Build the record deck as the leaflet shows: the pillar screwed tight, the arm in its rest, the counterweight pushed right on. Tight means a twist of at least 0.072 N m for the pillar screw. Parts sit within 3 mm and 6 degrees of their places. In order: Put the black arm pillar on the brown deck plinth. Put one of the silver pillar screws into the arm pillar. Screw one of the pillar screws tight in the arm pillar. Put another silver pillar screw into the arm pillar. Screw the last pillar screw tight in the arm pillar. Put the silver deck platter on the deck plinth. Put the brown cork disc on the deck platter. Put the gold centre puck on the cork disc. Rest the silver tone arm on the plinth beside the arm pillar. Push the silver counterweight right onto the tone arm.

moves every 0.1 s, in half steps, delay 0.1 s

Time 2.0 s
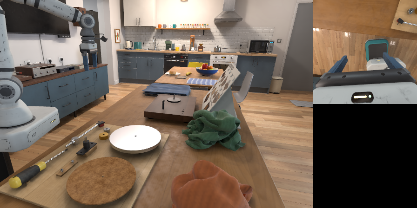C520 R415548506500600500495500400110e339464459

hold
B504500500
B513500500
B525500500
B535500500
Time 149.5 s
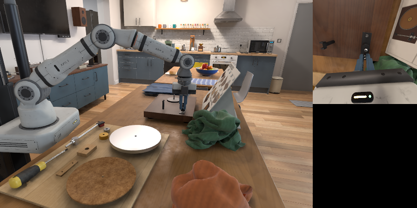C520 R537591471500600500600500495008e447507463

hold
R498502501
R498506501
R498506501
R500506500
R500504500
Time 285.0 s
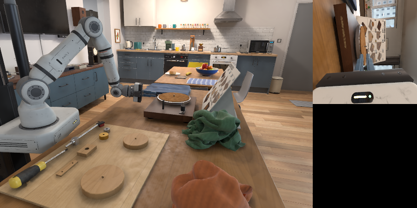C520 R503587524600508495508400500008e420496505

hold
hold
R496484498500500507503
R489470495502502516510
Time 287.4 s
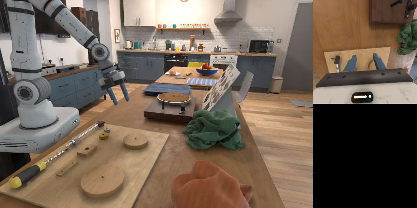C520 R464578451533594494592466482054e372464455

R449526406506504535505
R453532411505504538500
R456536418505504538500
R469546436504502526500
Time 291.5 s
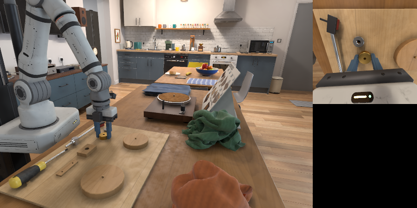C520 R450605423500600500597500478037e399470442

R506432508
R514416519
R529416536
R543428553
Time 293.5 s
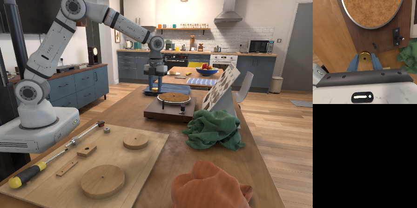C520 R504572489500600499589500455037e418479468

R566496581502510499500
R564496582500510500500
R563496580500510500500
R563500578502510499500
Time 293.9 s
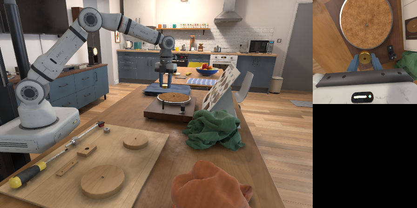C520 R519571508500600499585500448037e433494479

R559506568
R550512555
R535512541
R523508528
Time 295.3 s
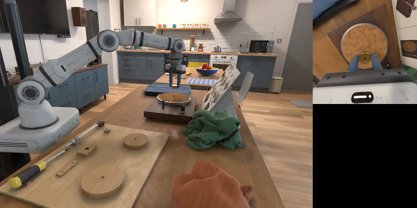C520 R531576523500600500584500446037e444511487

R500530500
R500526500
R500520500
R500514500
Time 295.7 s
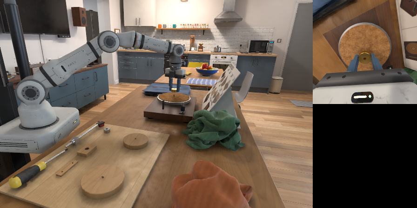C520 R531582523500600500584500446037e445512488

R500510500
hold
hold
hold
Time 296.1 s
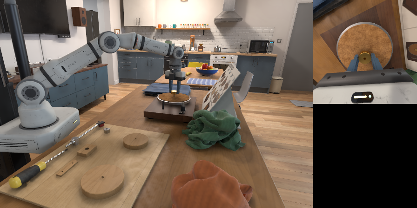C520 R531585523500600500584500446037e445513488

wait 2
R498500501
R498502501
R500504500
hold
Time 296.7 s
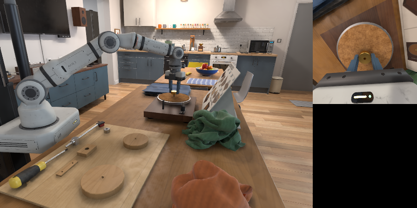C520 R531585523500600500584500446037e445513488

R500502500
R498502501
R497504500
R499504498
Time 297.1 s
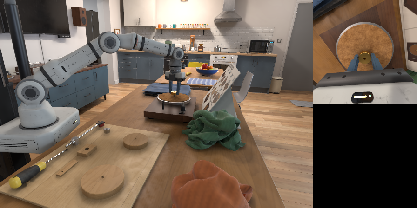C520 R531586523500600500584500446037e445513488

R500502500
R500502500
R500504500
hold
R500498500
R501498502
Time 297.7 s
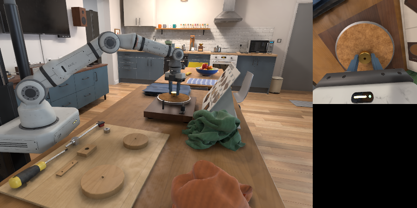C520 R530587523500600500584500446037e445513488

hold
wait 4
R498500501
hold
R500502500
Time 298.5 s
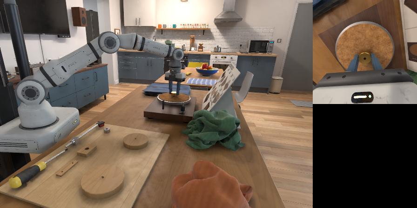C520 R530587523500600500584500446037e445513488

R500504500
hold
R500506500
hold
R498502501
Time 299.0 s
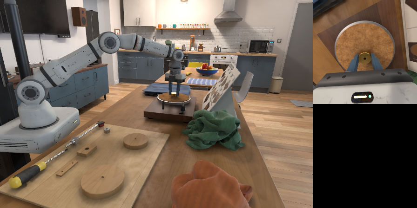C520 R530588523500600500584500446037e445513488

hold
R500502500
hold
R500502500
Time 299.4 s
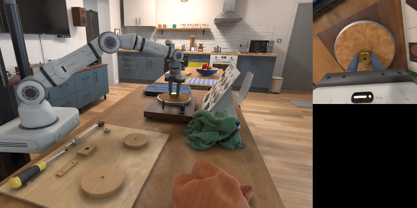C520 R530589523500600500584500446037e445513488

R498502501
R498504501
hold
R498502501
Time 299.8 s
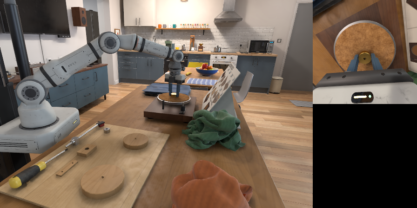C520 R530589523500600500584500446037e445513488

R500502500
R500504500
hold
R500506500
hold
R500498500
hold
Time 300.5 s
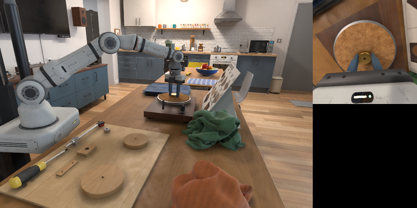C520 R530590523500600500584500446037e446513488

hold
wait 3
R500500500500500500516
hold
hold
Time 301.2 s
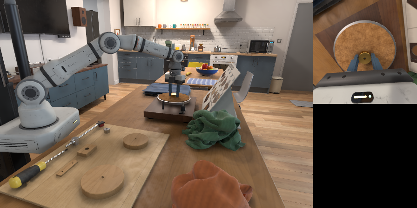C520 R530590523500600500584500446037e446513488

R498500501
hold
hold
hold
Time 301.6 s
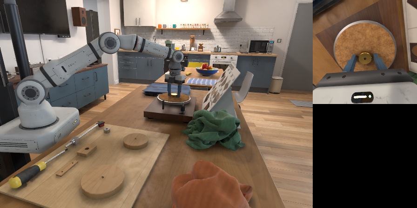C520 R530590523500600500584500446053e446513488

hold
R502482499500502500500
R500464497500506500500
R494442492500516500500
R484432484500524500500
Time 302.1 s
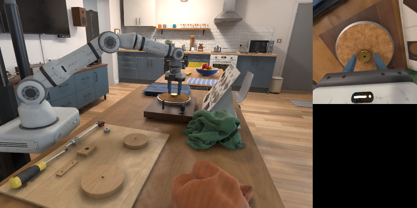C520 R530585522500600500582500443053e445513488

R468434469500530500500
R456444460500530500500
R466466470500520500500
hold
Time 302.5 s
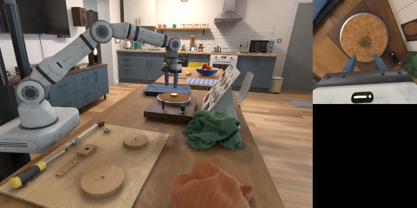C520 R524572516501600500569500428053e439501484

R500502500498502501500
hold
hold
R478496479500516500500
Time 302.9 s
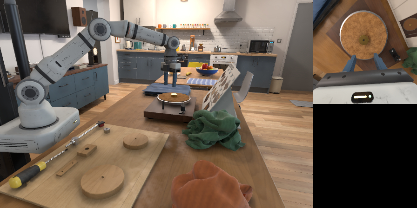C520 R523572516501600500568499427053e437499483

R457494457500530500500
R444492447500538500500
R448498449500538500500
R451502449500538500500
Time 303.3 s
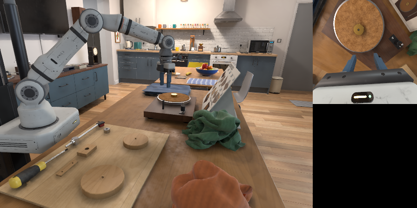C520 R515571508500600500551499414053e430491478

R449498446500538500500
R448498449500538500500
R450500447501538502500
R451500446501538502500
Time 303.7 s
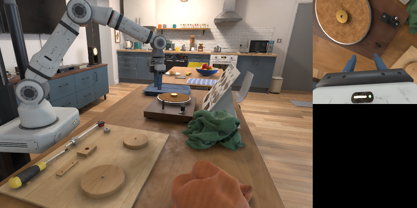C520 R504572497501600500526500403053e421482472

R450500445500538500500
R450502445498538501500
R450502445498538501500
R449502443500538500500
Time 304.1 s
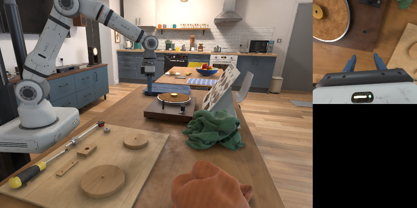C520 R494572485500600500498500400053e412476466

R449502443500538500500
R449500443500538500500
R451502442498538501500
R450504440498538501500
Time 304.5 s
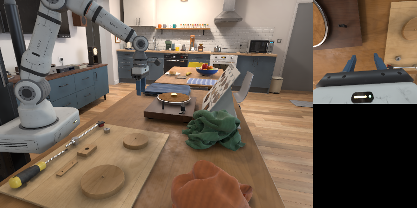C520 R483572473501600500471500404053e403471461

R450504440500538500500
R448504441500538500500
R449504443500538500500
R450506445498538501500
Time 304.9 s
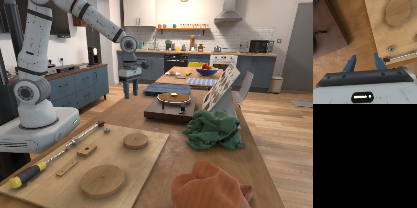C520 R473573461501600500446500416053e393468457

R452508443500538500500
R449506443500538500500
R449506443500538500500
R449506443498538501500
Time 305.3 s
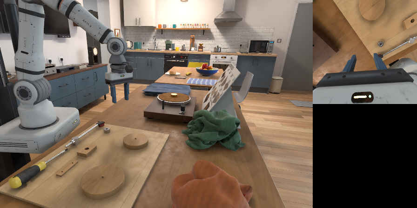C520 R461575447501600500422501437053e383465454

R452508443498538501500
R451508446500538500500
R453510448500538500500
R453510448498538501500
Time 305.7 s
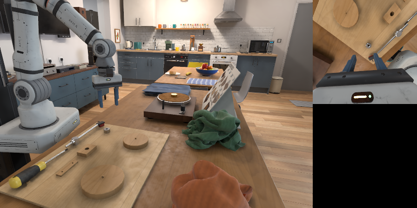C520 R452577437501600500410501457053e378464453

R451510449498538501500
R451510449500538500500
R451510449500538500500
R452512451498538501500
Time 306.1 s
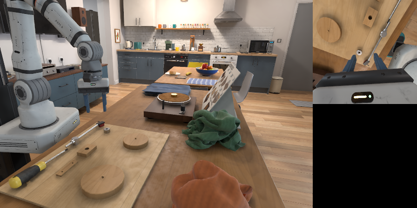C520 R442579427501600500401501484053e373464453

R454516454498538501500
R454530457500538500500
R455544458500538500500
R460552465498532501500
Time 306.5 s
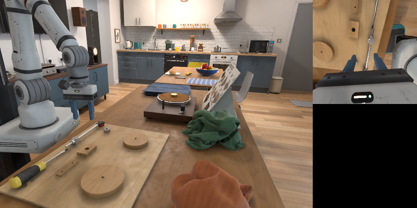C520 R432584417501600500401501512053e371464452

R466550470498526501500
R476540478498520501500
R484526484500514500500
R493512493500506500500
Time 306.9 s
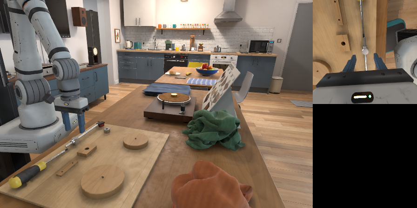C520 R426593411500600500404500529053e376464448

hold
hold
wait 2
R500502500500500500503
R500506500
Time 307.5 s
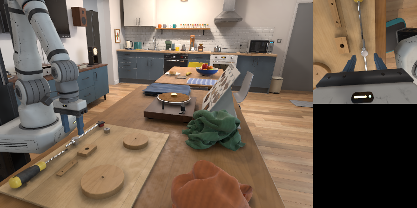C520 R425594411500600500405500531053e377464447

R500510500500500500493
R500512500
R500512500
R502512499
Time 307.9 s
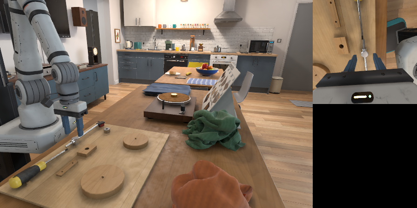C520 R425596411500600500405500531046e378465446

R502512499
R500512500500500500496
R500512500
R500512500
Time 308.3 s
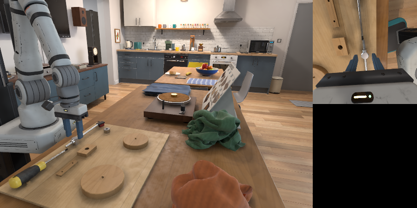C520 R426599411500600500405500531042e380465444

R500512500
R500510500
R500510500500500500496
R500512500
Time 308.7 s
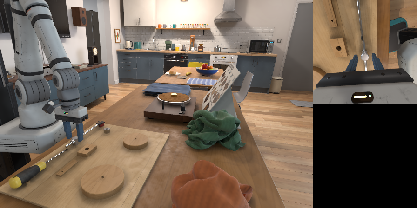C520 R426601411500600500405500531038e383466442

R500512500
R500512500
R498510501
R498508501
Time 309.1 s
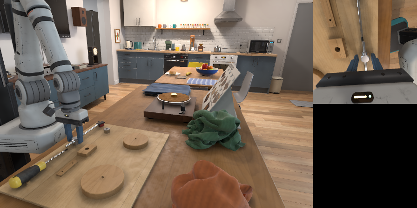C520 R426604411500600500405500531038e385467440

R500506500
hold
hold
hold
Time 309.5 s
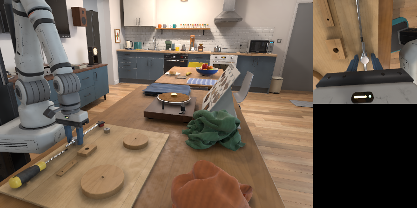C520 R426605411500600500405500531038e386467440

R500500500500500500462
hold
hold
hold
hold
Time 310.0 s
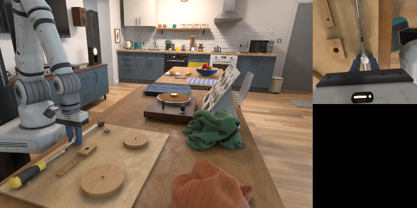C520 R426605411500600500405500531025e386467440

hold
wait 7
R500484500
R500466500
R504444502500494500500
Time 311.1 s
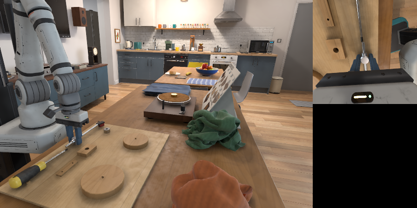C520 R426604411500600500405500531025e385467440

R511432505500486500500
R524426512500482500500
R534430520500480500500
R543440526500476500500
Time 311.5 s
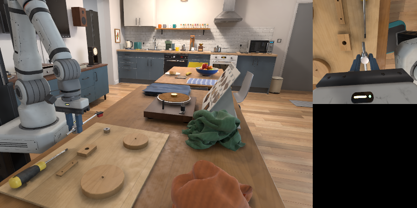C520 R428591412500600499403500523025e375464448

R549450531501472502500
R551464533503470500500
R552476534502470499500
R552484534502468499500
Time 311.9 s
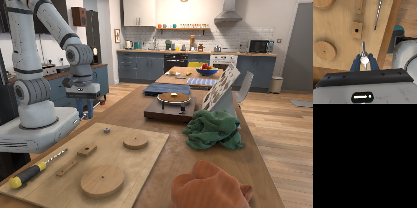C520 R438580418500600499400500504025e373464451

R552486539500468500500
R555486542502468499500
R556486546502468499500
R557486548502468499500
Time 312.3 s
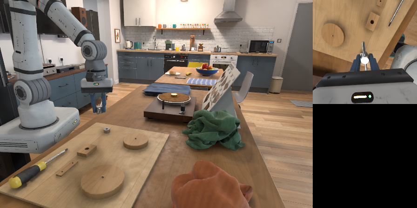C520 R449577426500600499402500481025e377464451

R559488548500468500500
R562490552500468500500
R561490554502468499500
R561492554502468499500
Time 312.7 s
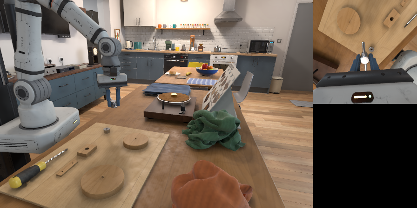C520 R461575436500600499409499458025e384465452

R560492553503468500500
R563494553501468502500
R565494552500468500500
R565496552502468499500
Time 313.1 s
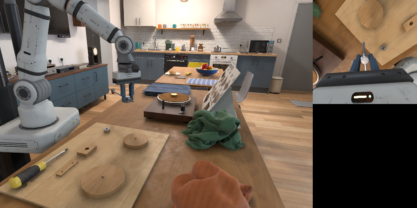C520 R474573447500600500421499438025e394468453

R565496549502470499500
R567498548500470500500
R567498548500468500500
R567500545502470499500
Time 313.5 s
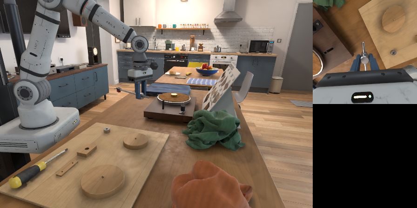C520 R488572458500600499437499422025e405472456

R568500543502472499500
R568504540500474500500
R571506540500476500500
R571510537500478500500
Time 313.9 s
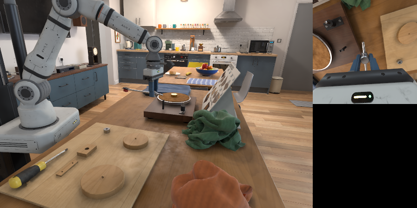C520 R502573467500600499455499411025e416478460

R570510536502480499500
R563512533502482499500
R553510526500484500500
R540508518500488500500
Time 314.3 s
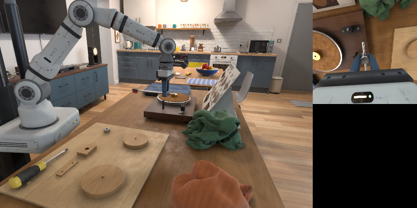C520 R518575475500600500470500405025e431489464

R527504513502492499500
R512502506
hold
hold
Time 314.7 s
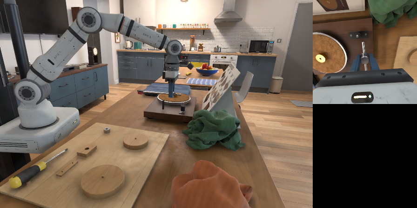C520 R523576478500600500475500403025e434491465

hold
hold
R507498500
R516500501
R524502502
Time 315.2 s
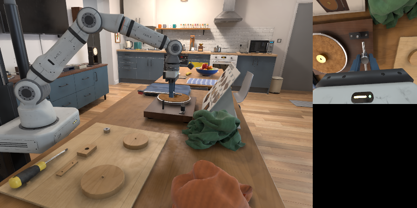C520 R524576478501600500474500403025e435492465

R531502502
R536502501
R536506501
R536508501
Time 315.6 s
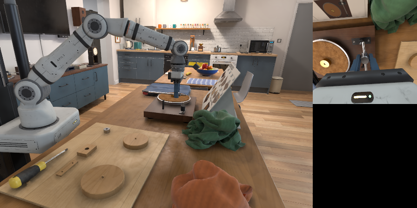C520 R530577478500600500474500403025e439497465

R534510503
R528514502
R521518502
R513514501
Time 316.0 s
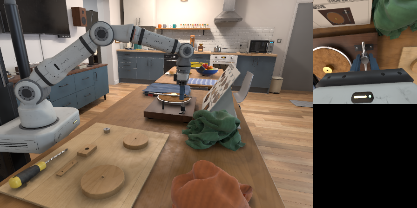C520 R537580478500600500474500403025e445504466

R508508501
R503504500
hold
R500500500
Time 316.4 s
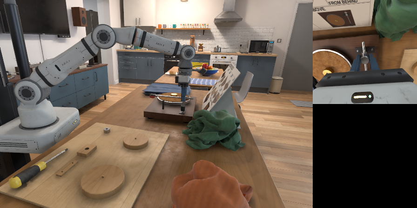C520 R538582478500600500474500403025e447507466

hold
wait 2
R498500501
R498504501
R497506500
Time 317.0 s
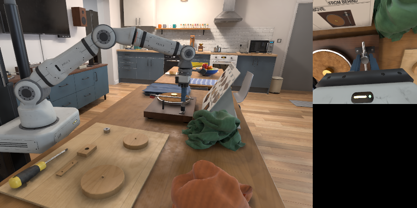C520 R538582479500600500474500403025e447507466

R497506500
R500506500
R500506500
R500508500
